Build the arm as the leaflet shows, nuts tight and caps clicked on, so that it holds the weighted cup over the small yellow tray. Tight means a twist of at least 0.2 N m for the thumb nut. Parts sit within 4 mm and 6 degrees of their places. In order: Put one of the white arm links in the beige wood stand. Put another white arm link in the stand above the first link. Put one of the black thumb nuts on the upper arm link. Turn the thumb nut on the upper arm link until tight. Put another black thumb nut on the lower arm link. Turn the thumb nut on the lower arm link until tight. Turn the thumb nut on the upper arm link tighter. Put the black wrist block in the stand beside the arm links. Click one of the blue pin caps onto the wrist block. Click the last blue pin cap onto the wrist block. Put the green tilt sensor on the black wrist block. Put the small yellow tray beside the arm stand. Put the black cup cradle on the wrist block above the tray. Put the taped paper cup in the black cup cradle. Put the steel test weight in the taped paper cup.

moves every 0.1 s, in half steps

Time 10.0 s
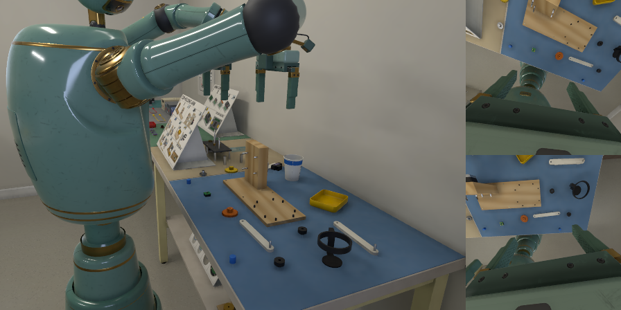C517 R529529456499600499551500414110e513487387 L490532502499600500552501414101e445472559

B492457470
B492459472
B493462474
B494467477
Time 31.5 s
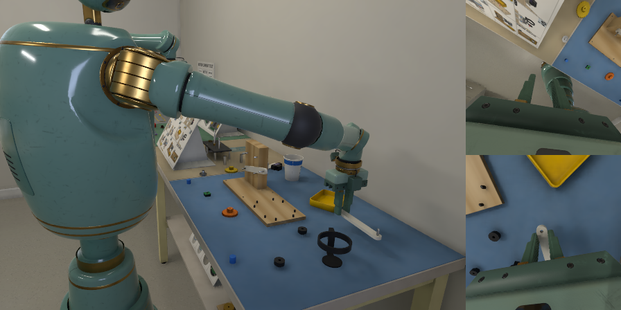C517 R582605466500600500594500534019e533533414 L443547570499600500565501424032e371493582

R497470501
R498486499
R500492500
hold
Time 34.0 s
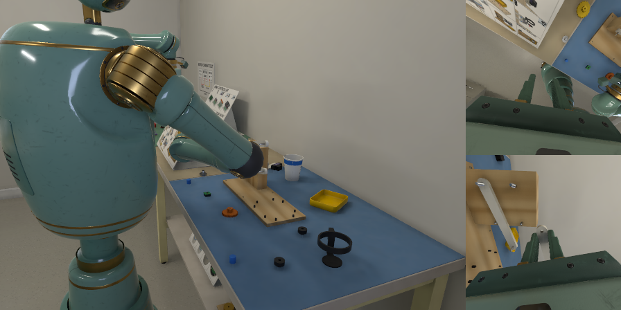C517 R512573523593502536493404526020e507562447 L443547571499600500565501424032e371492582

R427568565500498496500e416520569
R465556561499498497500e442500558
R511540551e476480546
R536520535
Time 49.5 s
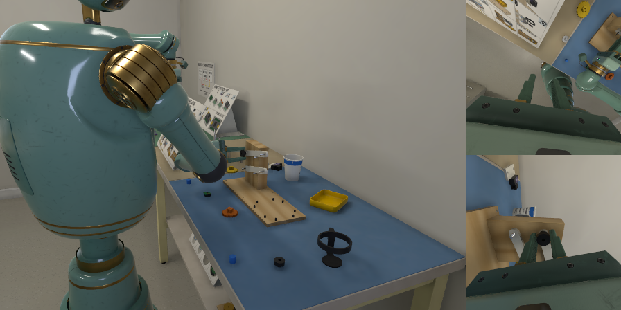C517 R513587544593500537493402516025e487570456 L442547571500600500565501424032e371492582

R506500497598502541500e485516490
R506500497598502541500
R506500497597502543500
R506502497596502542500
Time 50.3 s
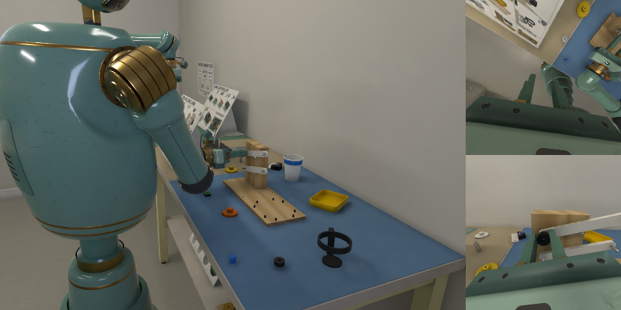C517 R514587542593501538537485408025e478576453 L442547570500600500565501424032e371493582

R505504498598500541500e482506495
R505504498598500541500
R505504498590500539514
R503502499557500525509
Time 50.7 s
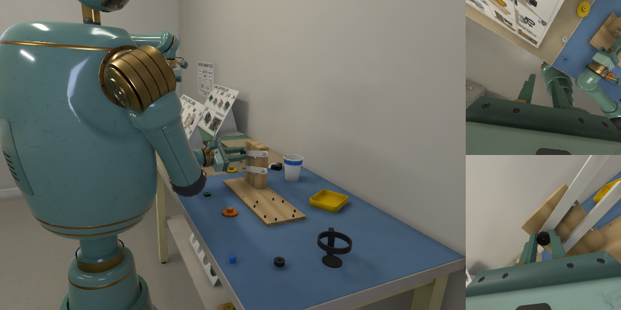C517 R515588542593501538531555423037e473578452 L443547570500600500565501424032e371492582

R499502497514500507500
R496498498461500484500e512498499
R496498498420500467500
R499498497402500462500
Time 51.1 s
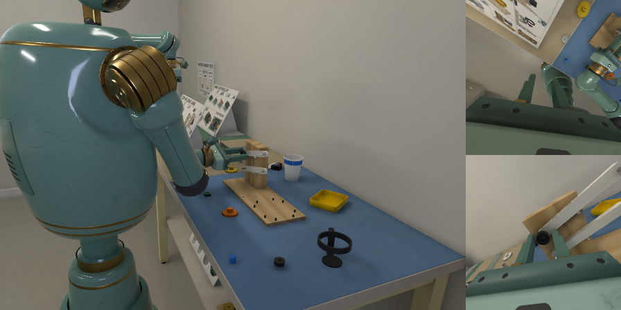C517 R514587542593501538537519409034e475577452 L443547570499600500565501424032e371493582

R501500498399500460500e525490504
R500498500399500460500
R500498500399500460500
R501500498399500460500e523488508
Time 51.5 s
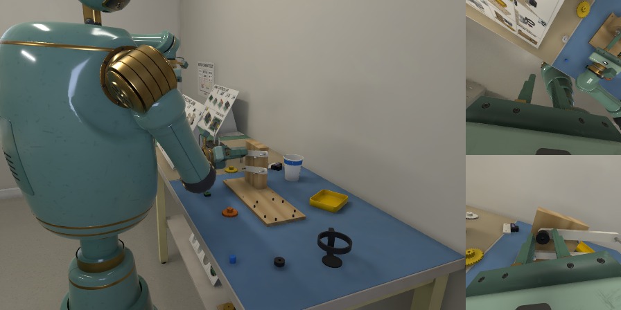C517 R514587542593501537530440426034e479575453 L443547571499600500565501424032e371493582

R501500498400500458500
R500500500400500458500
R500500500399500460500e521482511
R500498500399500460500
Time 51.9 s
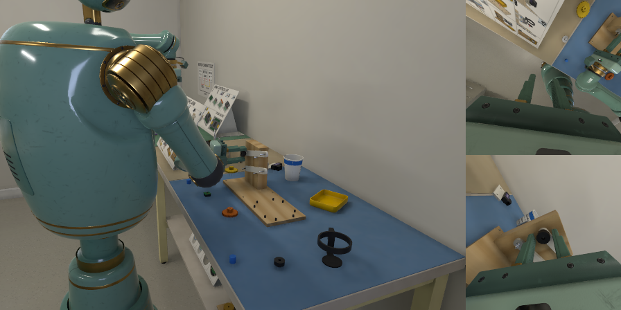C517 R514587543593500537504400491034e484572455 L443547571500600500565501424032e371492582

R501498498399500460500
R501500498399500460500
R500500500402500459500e521478516
R500498500400500458500
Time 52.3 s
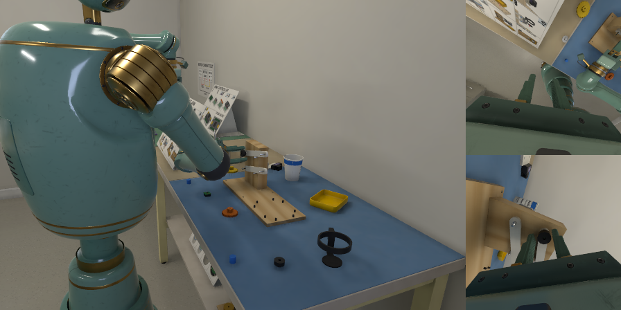C517 R513588544593499537474426562034e489568457 L443547570499600500565501424032e371493582

R502498501399500460500
R500498500399500460500
R498498499400500458500e513476518
R500498500402500459500
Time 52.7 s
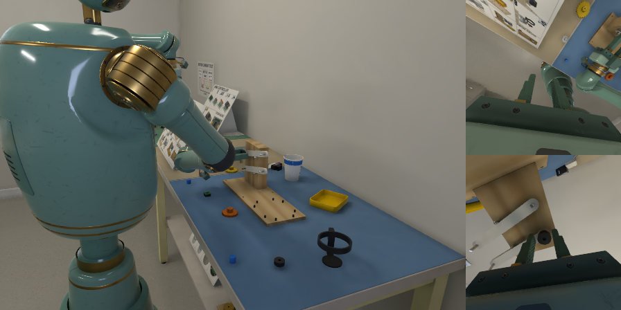C517 R513588544593499538462500593034e492563460 L443547570499600500565501424032e371492582

R500498500401500461500
R500500500399500460500
R500500500407500462500e509474518
R501500498442500476500
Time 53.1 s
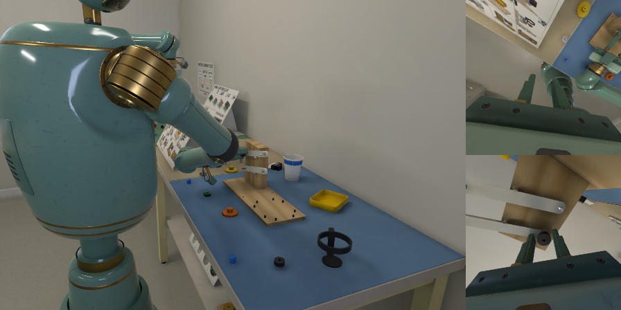C517 R514589543592499539473568568034e494558464 L443547571499600500565501424032e371493582

hold
hold
hold
R498498499543500518485
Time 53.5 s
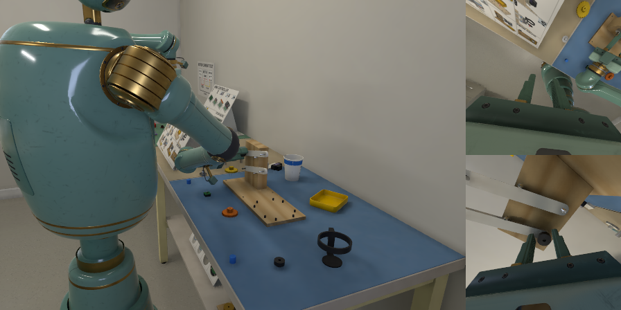C517 R514589543592499539472568568034e495557464 L443547571499600500565501424032e371493582

R498498499585502536500
R498500499600502542500e490524485
R499498497601500540500
R500498496601502540500
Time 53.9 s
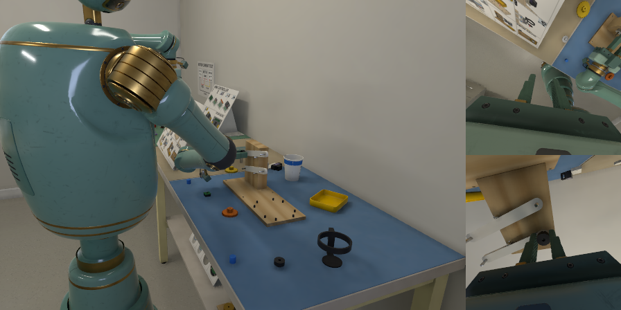C517 R513589544593500538462494592024e493562461 L443547571499600500565501424032e371493582

R500498496601502540493
R500498496603502541504e485520485
R500498496603502541500
R500498496602502543500
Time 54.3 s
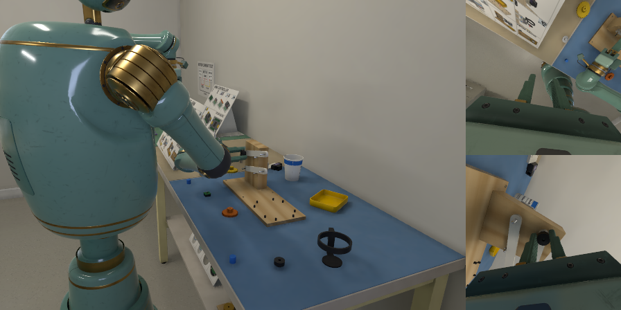C517 R513588545593499537476422558024e489567458 L443547571499600500565501424032e371492582

R501498494600502542500
R501498494600502542500e482520486
R501498494600502542500
R501500494602502543500
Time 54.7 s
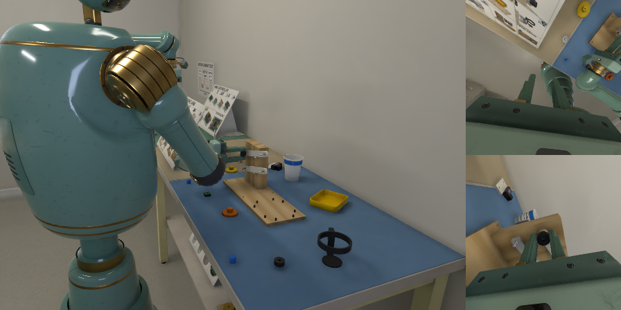C517 R514587544593500537506401486024e485571455 L443547571499600500565501424032e371493582

R498500495602502543500e481516490
R498500495600502542500
R498500495602500543500
R498500495602500543500
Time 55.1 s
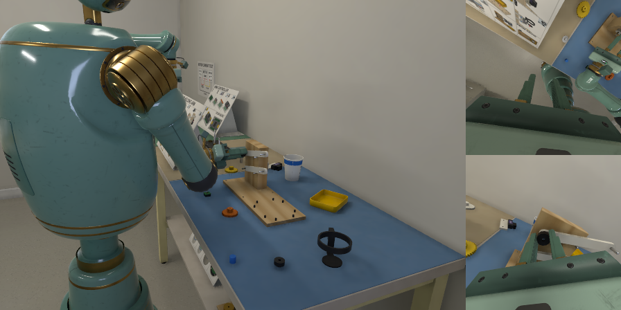C517 R514586543593500537531445423024e480575453 L443547571499600500565501424032e371493582

R498502495600500542500e480510491
R498502495599500544500
R498502495599500544500
R498502495602500543500
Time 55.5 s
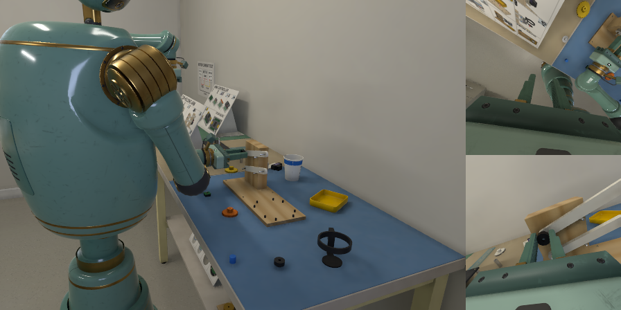C517 R515587542593501538537523410024e475577452 L443547571499600500565501424032e371492582

R497502496587500537515e484508496
R497502496516500508511
R497500496440500477500
R501498498405500461500
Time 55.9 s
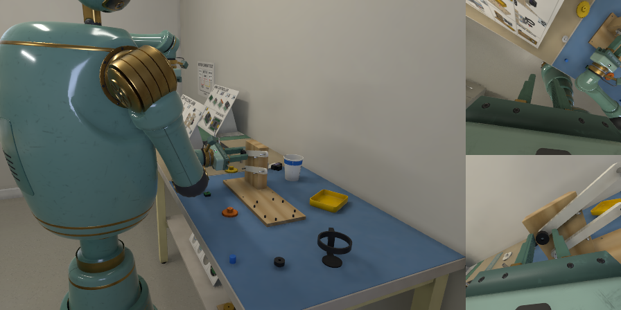C517 R514587541593501538537518409035e474578451 L443547570499600500565501424032e371493582

R500500500399500460500e524490506
R500500500399500460500
R500500500399500460500
R500498500399500460500e523486508
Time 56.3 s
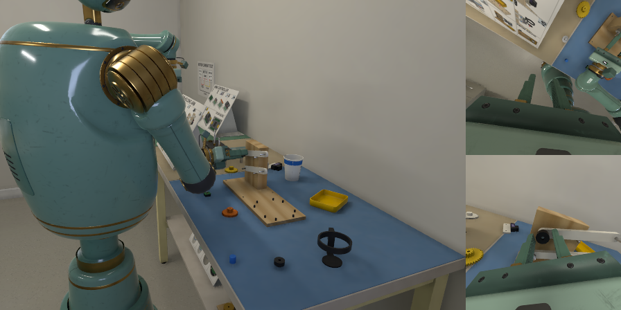C517 R514587542593501537530440426035e479576452 L443547571499600500565501424032e371493582

R500498500400500458500
R501500498400500458500
R501500498399500460500e522484509
R500498500401500461500
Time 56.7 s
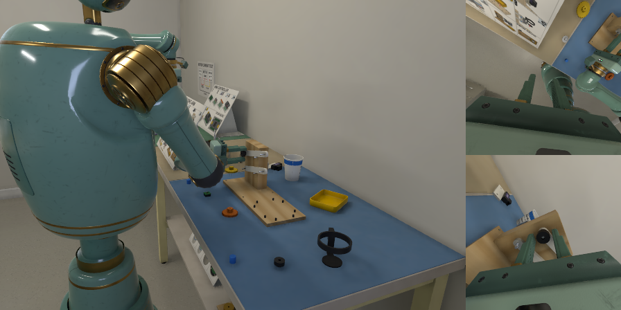C517 R514587543593500537504400492035e484572454 L443547571499600500565501424032e371493582

R500498500399500460500
R500498500400500458500e519480515
R500498500400500458500
R501498498401500461500
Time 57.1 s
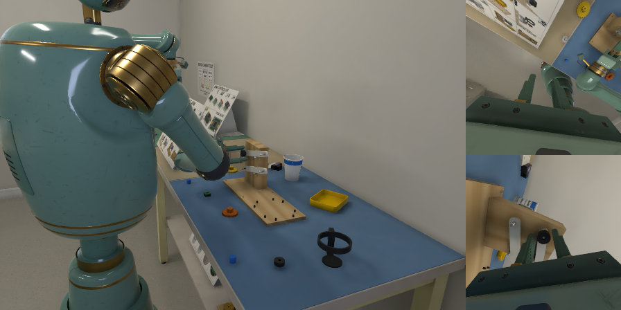C517 R513587544593499537475426562035e488568457 L443547571499600500565501424032e371492582

R501498498401500461500
R500500500400500458500e516476517
R499500502400500458500
R500498500401500461500
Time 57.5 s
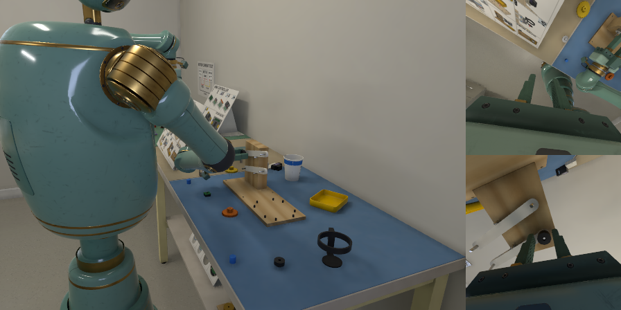C517 R513589544593499538462499593035e492563460 L443547571499600500565501424032e371492582

R501498498399500460500
R501498498399500460500e512472520
R498498499414500466485
R500500500485500494500
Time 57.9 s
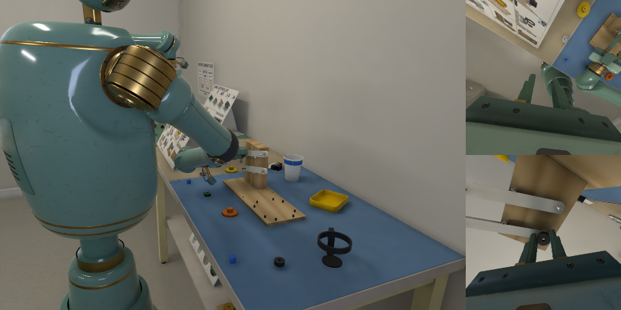C517 R514589543592500538471563571025e494558464 L443547571499600500565501424032e371492582

R498496499562502524500
R499496497596500537500
R499496497603500541500e492522485
R499496497605502542490
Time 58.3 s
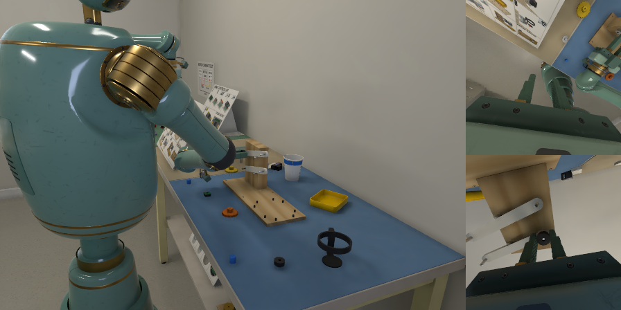C517 R513589544593500538462494592025e492562461 L443547571499600500565501424032e371492582

R499496497603502541500
R499498497603502541500
R500498496603502541500e485522485
R499500497603500541504
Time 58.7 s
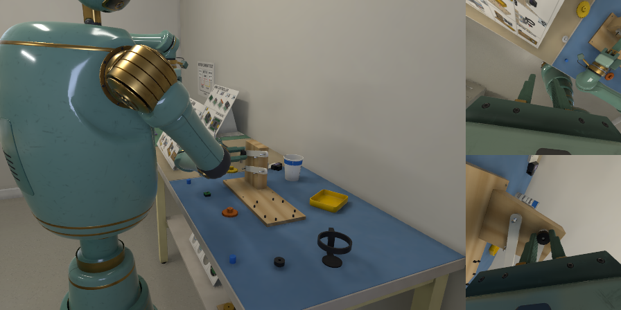C517 R513587544593500537476423559024e489567458 L443547571499600500565501424032e371493582

R499500497603500541500
R499500497602500543500
R499500497602500543500e481516488
R499500497602502543500
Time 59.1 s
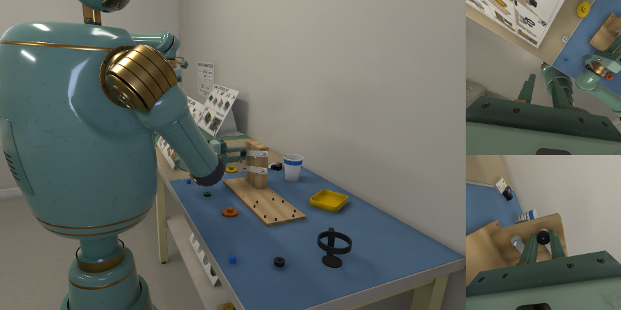C517 R514587544593500537505401486024e485571455 L443547571499600500565501424032e371492582

R499500497604502544500
R499500497602500543500e482516491
R499500497602500543500
R499500497602500543500
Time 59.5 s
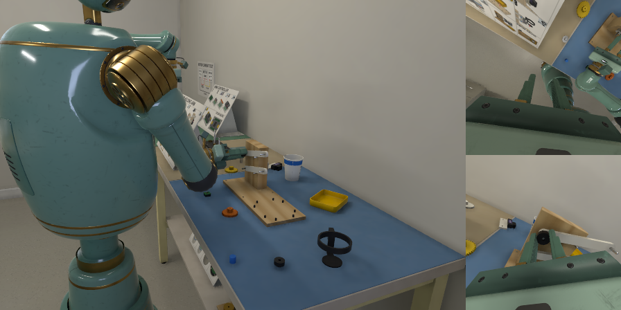C517 R514587543593500537531444423024e480575453 L443547571499600500565501424032e371493582

R500500496604500544500
R500500496602500543500e482510491
R498500495602500543500
R498500495602500543500
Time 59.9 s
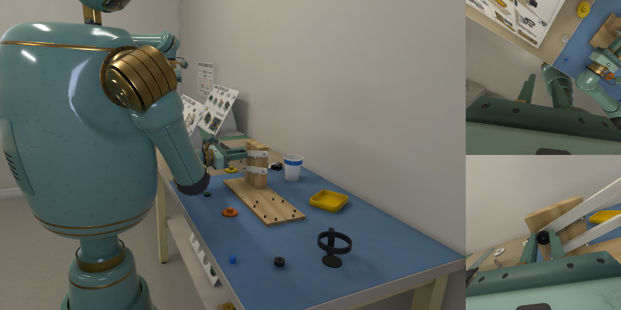C517 R515587542593501538536524410024e475577452 L443547571499600500565501424032e371493582

R498500495595500539500
R498500495559500525500
hold
hold
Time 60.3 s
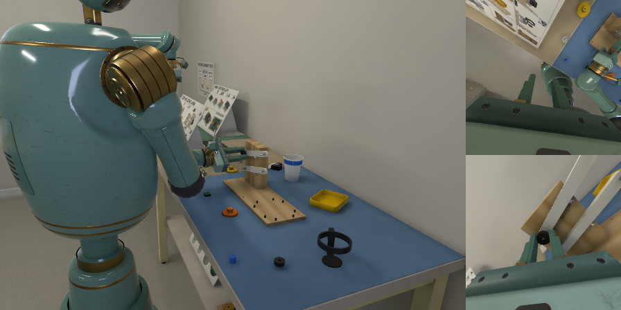C517 R515588542592501538531558425024e472578451 L443547571499600500565501424032e371493582

R498500495502500501500
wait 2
R498500495458500485515e516496499
R498500495416500467511
R499500497399498460500
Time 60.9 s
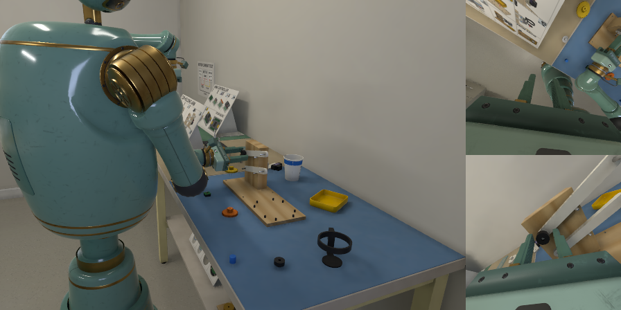C517 R514588541593501538536529411039e474577452 L443547571499600500565501424032e371492582

R500500500399500460500
R500498500400500458500e525488509
R500498500400500458500
R503498499399500460500
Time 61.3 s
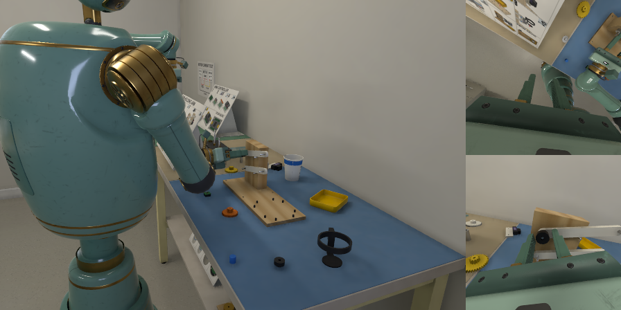C517 R514587542593501537532449420035e479575453 L443547571499600500565501424032e371492582

R501498498399500460500
R498498499399500460500e525484509
R500498500399500460500
R502500501399500460500
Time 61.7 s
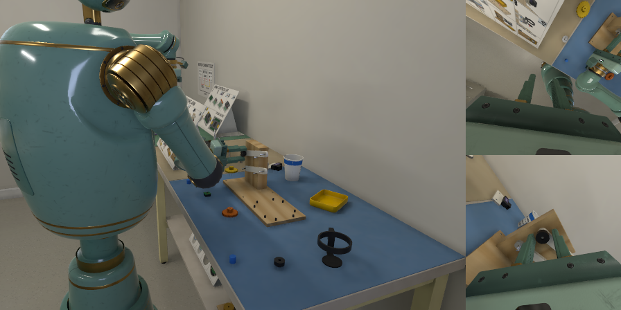C517 R514586543593501537508402482035e484572454 L443547571499600500565501424032e371493582

R500500500400500458500
R498500499400500458500e520480513
R500498500401500461500
R501498498399500460500
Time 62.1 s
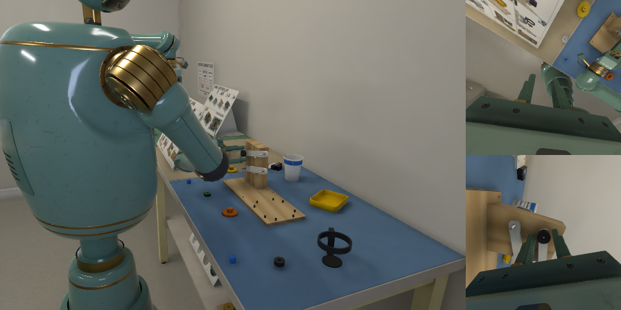C517 R513587544593500537478419555035e488568457 L443547571499600500565501424032e371493582

R500498500400500458500
R500500500400500458500e516476517
R498498499399500460500
R500498500399500460500
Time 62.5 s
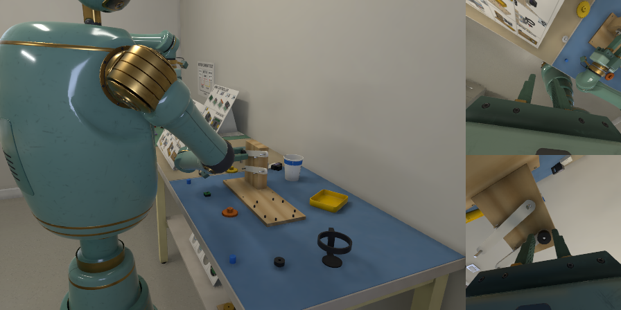C517 R513588544593499538463490592035e492564460 L443547571499600500565501424032e371493582

R500500500401500461500
R501500498401500461500e512472520
R500498500399500460500
R500498500400500458500
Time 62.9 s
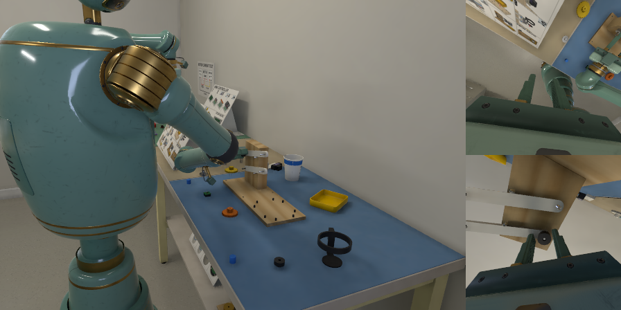C517 R514589543592499538472566570035e494558464 L443547571499600500565501424032e371492582

R498500499414500466485
R498498499485500494500
R498500499561500526500
R499498497595500539493e494522486
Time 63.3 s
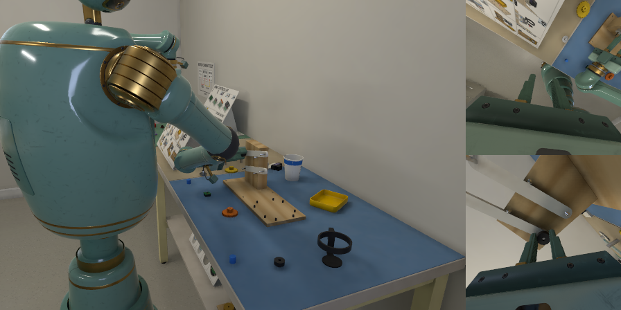C517 R514589543592499538476577560024e494558464 L443547571499600500565501424032e371493582

R499498497602500543500
R499498497604500544500
R499498497603502541500
R499498497603502541500e488522485
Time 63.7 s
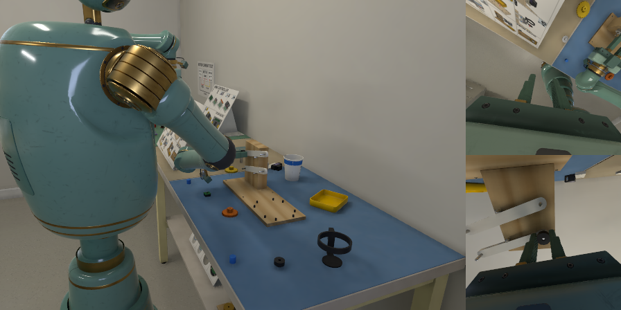C517 R513589544593499538462504592024e492563461 L443547571499600500565501424032e371492582

R500498496603502541500
R500498496602500543500
R500498496602500543500
R500498496603502541500e482520486
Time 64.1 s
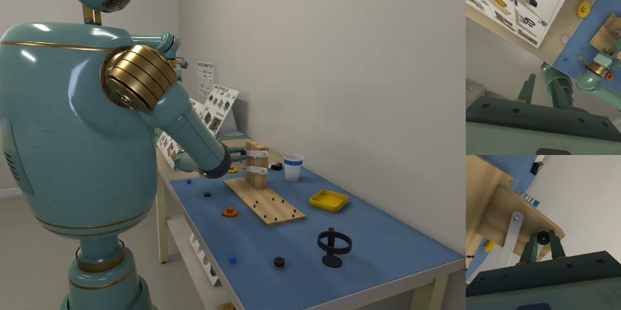C517 R513588545593500538473429566024e489568457 L443547571499600500565501424032e371493582

R500498496603502541500
R501498494602502543500
R501498494602502543500
R501498494604502544500e481516488
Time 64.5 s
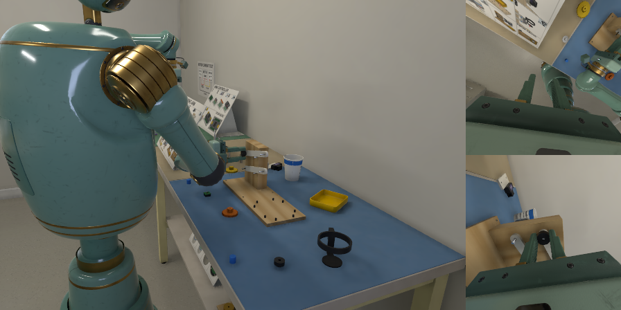C517 R513587544593500537501400496024e484572455 L443547571499600500565501424032e371493582

R501500494602502543500
R501500494602502543500
R501500494601502544500
R501500494601500544500e481512490
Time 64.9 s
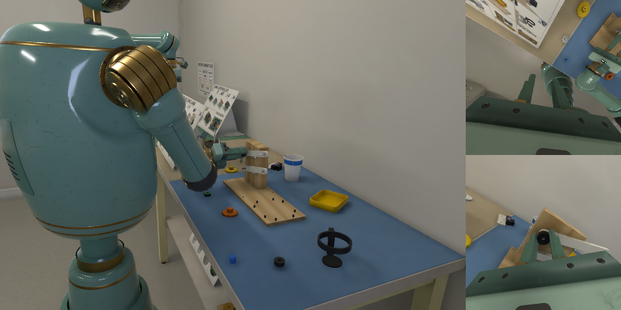C517 R514586543593500537529436429024e479575453 L443547571500600500565501424032e371493582

R501500494602500543500
R500502496602500543500
R500502496602500543500e480512494
R500502496602500543500
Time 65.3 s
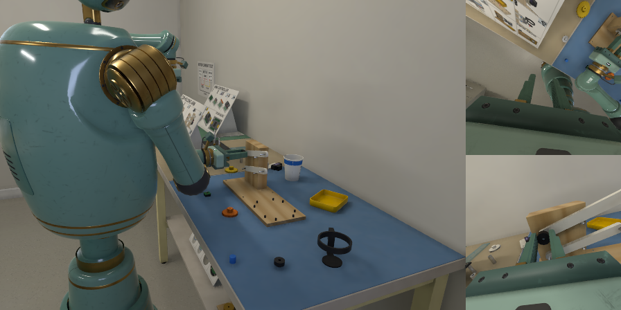C517 R514587542593500538537513408024e475577452 L443547571500600500565501424032e371492582

R500502496589500538514e489506494
R499500497518500509511
R499500497441500478500
R501500498406500464500e523492503
